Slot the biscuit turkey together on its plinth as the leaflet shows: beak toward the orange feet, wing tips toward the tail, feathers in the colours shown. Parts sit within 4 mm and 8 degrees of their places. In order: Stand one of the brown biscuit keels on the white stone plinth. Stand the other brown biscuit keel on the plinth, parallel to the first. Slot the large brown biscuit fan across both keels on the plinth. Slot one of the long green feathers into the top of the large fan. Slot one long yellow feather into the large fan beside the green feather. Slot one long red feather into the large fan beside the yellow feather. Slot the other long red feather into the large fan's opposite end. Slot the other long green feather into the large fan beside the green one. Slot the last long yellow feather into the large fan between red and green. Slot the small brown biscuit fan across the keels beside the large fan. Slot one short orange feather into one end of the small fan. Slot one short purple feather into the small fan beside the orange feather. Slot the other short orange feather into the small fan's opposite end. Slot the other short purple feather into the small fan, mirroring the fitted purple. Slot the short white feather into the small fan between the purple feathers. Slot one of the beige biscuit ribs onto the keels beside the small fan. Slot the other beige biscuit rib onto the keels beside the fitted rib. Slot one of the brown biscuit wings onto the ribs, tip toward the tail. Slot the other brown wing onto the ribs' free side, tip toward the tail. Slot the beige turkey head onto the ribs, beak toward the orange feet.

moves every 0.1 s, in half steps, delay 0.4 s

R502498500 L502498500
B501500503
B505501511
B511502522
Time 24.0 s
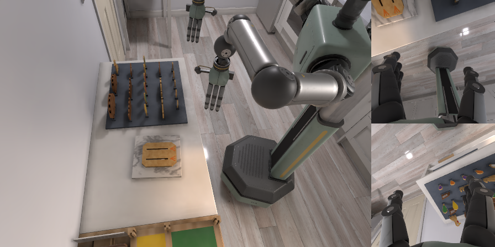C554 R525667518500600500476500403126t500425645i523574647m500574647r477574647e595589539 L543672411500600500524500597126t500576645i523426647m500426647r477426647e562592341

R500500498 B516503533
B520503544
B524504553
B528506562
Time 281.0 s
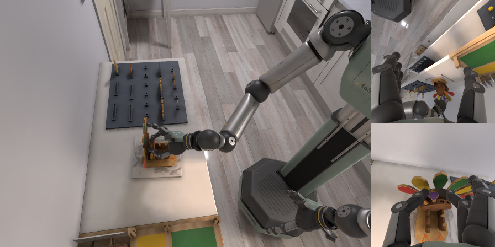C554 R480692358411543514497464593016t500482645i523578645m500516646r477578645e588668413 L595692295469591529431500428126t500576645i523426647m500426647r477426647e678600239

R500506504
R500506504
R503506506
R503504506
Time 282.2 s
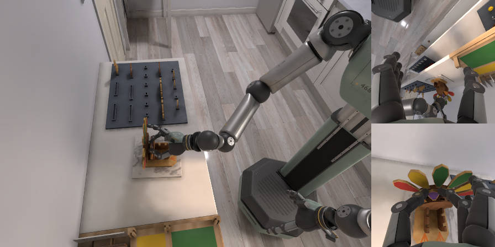C554 R480697360411543514497463593016t500482645i523578645m500516646r477578645e590670414 L595692295469591529431500428126t500576645i523426647m500426647r477426647e678600239

hold
R500498502
hold
hold
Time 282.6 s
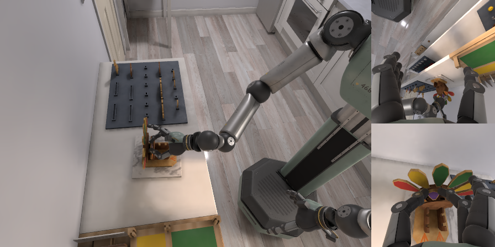C554 R480697360411543514497464593016t500482645i523578645m500516646r477578645e590670414 L595692295469590529431500428126t500576645i523426647m500426647r477426647e678600239

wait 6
Rt500503499m500494498
Rt500501500m500498500
Rt500499500m500501500
hold
Rt500499500m500501500
Rt500499500m500501500
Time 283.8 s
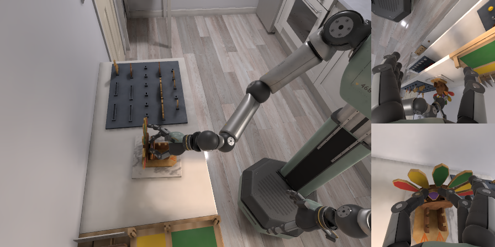C554 R480697360411543514497464593016t500482645i523578645m500516646r477578645e590670414 L595692295469590529431500428126t500576645i523426647m500426647r477426647e678600239

Rt500496500i500502499m500503500r500502499
Rm500503500
Ri500504498r500504498
Ri500511494r500511494
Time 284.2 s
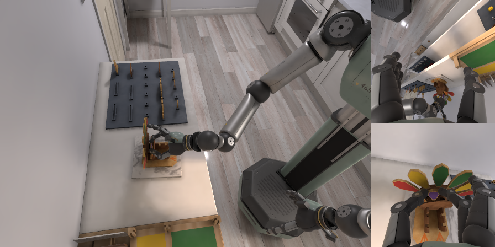C554 R480697360411543514497464593020t500481645i523578645m500518646r477578645e590670414 L595692295469590529431500428126t500576645i523426647m500426647r477426647e678600239

Ri500513492r500513492
Ri500516490r500516490
Ri500510493r500512492
Ri500507496
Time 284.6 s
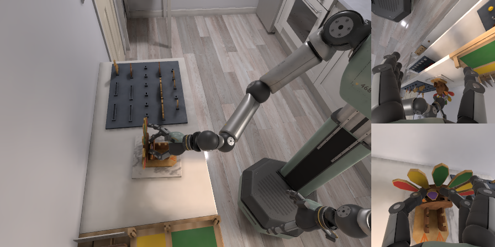C554 R480697360411543514497464593026t500477645i523581643m500521647r477581643e590670414 L595692295469591529431500428126t500576645i523426647m500426647r477426647e678600239

Ri500505496r500505496
R506494501i500504497r500504497
R524488497i500502498
R540482500i500504496
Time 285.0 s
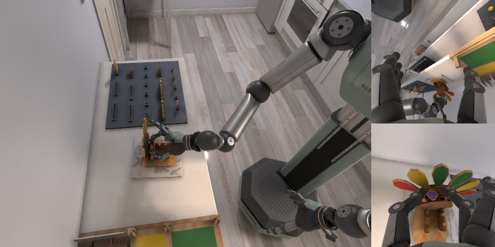C554 R480697360411543514497464593027t500477645i523597633m500521647r477598633e590670414 L595692295469591529431500428126t500576645i523426647m500426647r477426647e678600239

R550478513498500500500
R548478533496500500500
R537486560494498499500i500503498
R525494584492498497500e520508592
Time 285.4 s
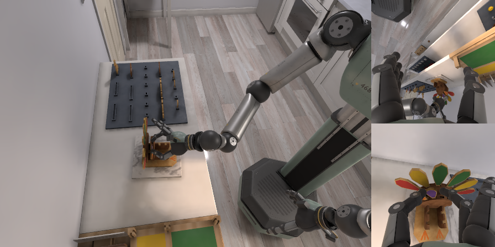C554 R483695360411543514497464593027t500477645i523600632m500521647r477603629e590670414 L595692295469591529431500428126t500576645i523426647m500426647r477426647e678600239

R518498595492498499500
R516500595492498499500
R516500593490498497500
R514498589490498497500e548498587
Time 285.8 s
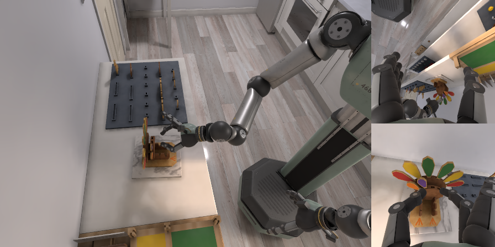C554 R492692369411544511495467594027t500477645i523601631m500521647r477603629e593673425 L595692295469590530431500428126t500576645i523426647m500426647r477426647e678600239

R516498589492498499500
R518498589492498499500
R518496589490498499500
R518496589490498499500e568494555
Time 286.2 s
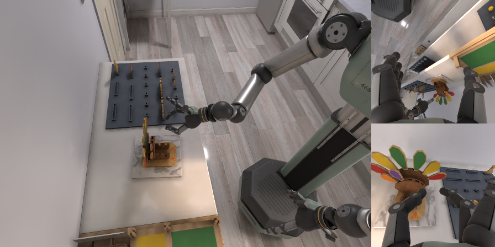C554 R495692389412546506494474596027t500477645i523602629m500521647r477603629e602674446 L595692296469591529431500428126t500576645i523426647m500426647r477426647e678600239

R518502591492498499500
R516506591494498499500
R516514589494500499500e555488538
R514518591494500499500
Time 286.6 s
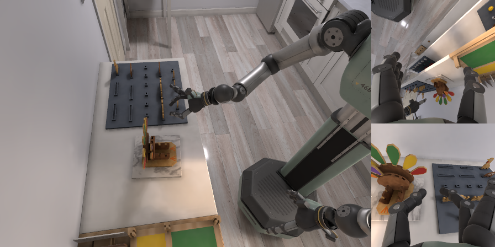C554 R499692408412547502492481598027t500477645i523603629m500521647r477603629e616673463 L595692296469591529431500428126t500576645i523426647m500426647r477426647e678600239

R514518589494498499500
R516518589496498498500e540478532
R516518591496500498500
R516518591494500499500
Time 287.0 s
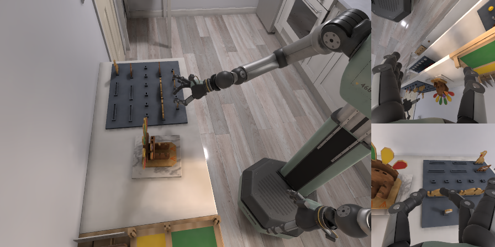C554 R502694428412548499491486599027t500477645i523603629m500521647r477603629e630670473 L595692296469591529431500428126t500576645i523426647m500426647r477426647e677600239

R516520591494498499500e529474527
R514518589496498498500
R512514589496500498500
R512516589494500499500e514478521
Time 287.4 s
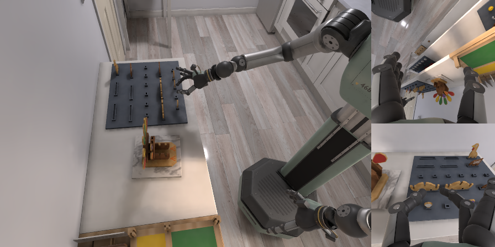C554 R505699447413549496490490599027t500477645i523603629m500521647r477603629e640666480 L595692296469591529431500428126t500576645i523426647m500426647r477426647e677600239

R514516589494498501500
R514516589496498500500
R514518591496500498500
R508522588496500498500e490480515
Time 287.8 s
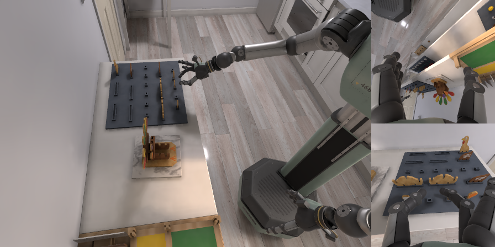C554 R508703467414550493489495599027t500477645i523603629m500521647r477603629e646661485 L595692296469591529431500428126t500576645i523426647m500426647r477426647e677600239

R494530575496500500500
R480538560498500500500
R470538539
R468532522
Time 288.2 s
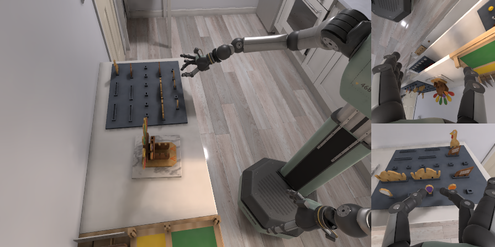C554 R511707486414550490488499599027t500477645i523603629m500521647r477603629e648656489 L595692296469591529431500428126t500576645i523426647m500426647r477426647e677600239

R475522509
R480512504
hold
hold
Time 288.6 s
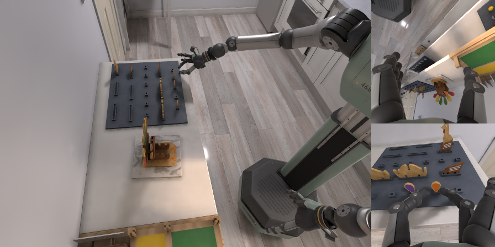C554 R506716498414550489488500599027t500477645i523603629m500521647r477603629e640655489 L595692296469591529431500428126t500576645i523426647m500426647r477426647e677600239

hold
R502498500
hold
hold
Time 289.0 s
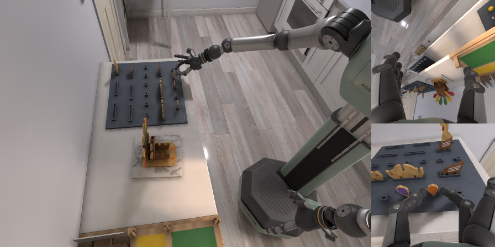C554 R502719499414550489488500599027t500477645i523603629m500521647r477603629e634656488 L595692296469591529431500428126t500576645i523426647m500426647r477426647e677600239

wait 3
Rt500498500m500502500
R500498500t500495500m500506500
R496500498t500495500
R492500497500498500500
R489502495
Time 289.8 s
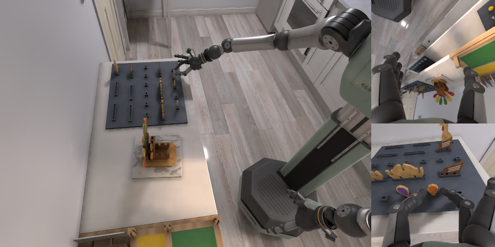C554 R502719499414550490488500599027t500477645i523603629m500521647r477603629e633656488 L595692296469591529431500428126t500576645i523426647m500426647r477426647e677600239

R487502495
R492502497
R494500499
hold
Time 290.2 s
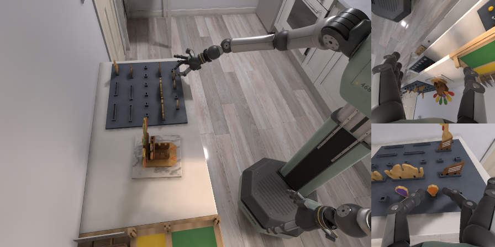C554 R501719499414550489487500599036t500472645i523603629m500527647r477603629e632656488 L595692296469591529431500428126t500576645i523426647m500426647r477426647e677600239

hold
hold
hold
hold
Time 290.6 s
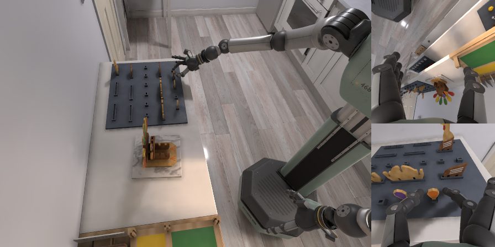C554 R498720498414550489487500599038t500472645i523603629m500527647r477603629e629657487 L595692296469591529431500428126t500576645i523426647m500426647r477426647e677600239

R504496498
R504496496
hold
hold
R502498500
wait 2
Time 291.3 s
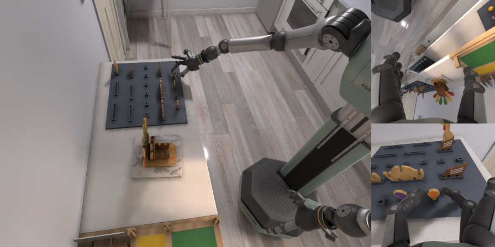C554 R498720498414550489487500599038t500472645i523603629m500527647r477603629e629657487 L595692296469591529431500428126t500576645i523426647m500426647r477426647e677600239

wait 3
R502498502t500502500m500499500
Rt500505500m500495500
R502496502t500509500m500492500
Rt500505500
Rt500505500m500495500
R502498500t500501500m500499500
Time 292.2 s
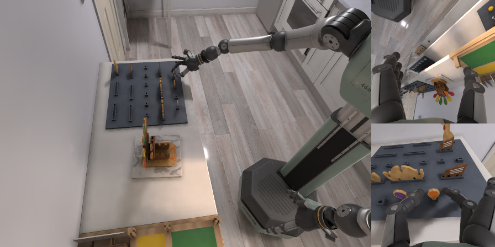C554 R498720498414550489487500599037t500472645i523603629m500527647r477603629e629657487 L595692296469591529431500428126t500576645i523426647m500426647r477426647e677600239

Rt500505499i500498502m500494498r500499501
Rt500507498i500494505m500490497r500495504
Rt500505498m500493498r500493506
Ri500494505r500494505
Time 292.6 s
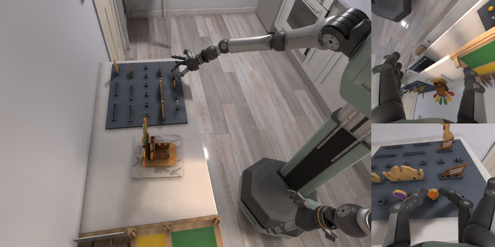C554 R498720498414550489487500599022t500479645i523603629m500519647r477603629e629657487 L595692296469591529431500428126t500576645i523426647m500426647r477426647e677600239

Rt500504499i500494505r500494505
Ri500493505m500494498r500496503
Rt500505499i500496503
hold
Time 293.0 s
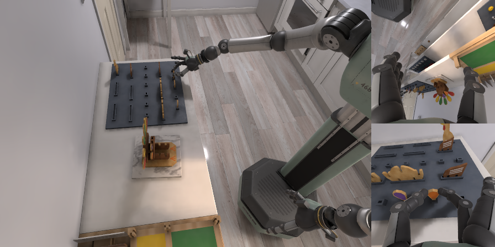C554 R498720498414550489487500599019t500481645i523597633m500517646r477598634e629657487 L595692296469591529431500428126t500576645i523426647m500426647r477426647e677600239

Ri500498501m500493498
Rr500501499
Ri500498501r500501499
Ri500496502r500501499
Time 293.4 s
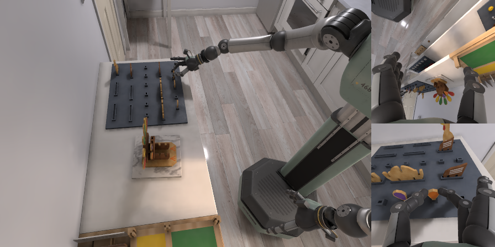C554 R498720498414550489487500599019t500481645i523591638m500517646r477591638e629657487 L595692296469591529431500428126t500576645i523426647m500426647r477426647e677600239

R502494500t500505498i500495503m500492497
R502492500i500495503r500503498
R502486498t500506498i500495502m500491497r500503498
R502482498
R502480500i500497501r500502499
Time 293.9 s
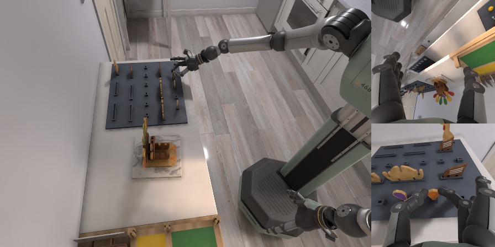C554 R498720498414550489487500599019t500481645i523587641m500517646r477588641e629657487 L595692296469591529431500428126t500576645i523426647m500426647r477426647e677600239

R504476500i500497501e503488512
R508468499r500501499
R514458498
R521446490496500500500i500499501r500499501
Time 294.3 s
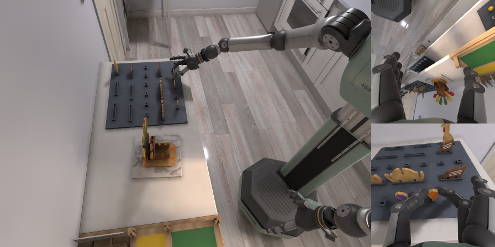C554 R498718498414550489487500599018t500481645i523581643m500517646r477588641e629656487 L595692296469591529431500428126t500576645i523426647m500426647r477426647e677600239

R526436477492500499500i500499501r500497502
R517448456488500499500
R505468437484502498500r500499500e510508495
R494482424480502498500
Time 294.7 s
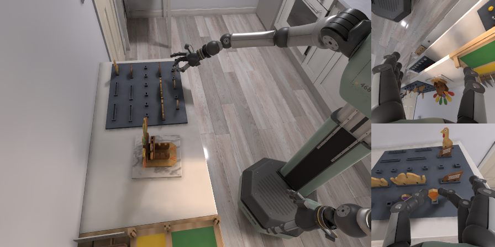C554 R499711498414550489487500599018t500481645i523579644m500517646r477589640e632654490 L595692296469591529431500428126t500576645i523426647m500426647r477426647e677600239

R489488419480500498500r500499500
R491490415480500498500r500496502
R493488416480500498500r500495503e488522481
R493488416480502498500
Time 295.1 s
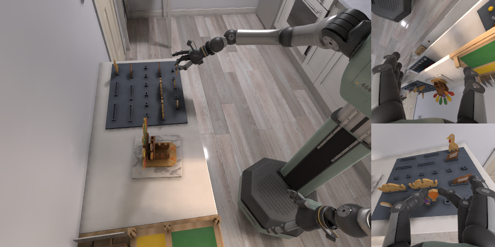C554 R502701487415550485489510599018t500481645i523578645m500517646r477586642e638653491 L595692296469591529431500428126t500576645i523426647m500426647r477426647e677600239

R491488417480502498500
R491490415480500498500e483540456
R491490417480500498500e484546447
R493490416480502498500e483552437
